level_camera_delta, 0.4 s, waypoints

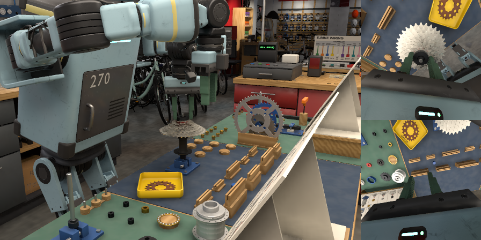R 71 179 878, 0 100 0, 46 0 89, 35. L 7 272 1072, 0 100 1, -100 0 -5, 38. Camera 451, 0 26 97, 100 0 0

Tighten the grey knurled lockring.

R500500500500500500510 L499500500500510501463
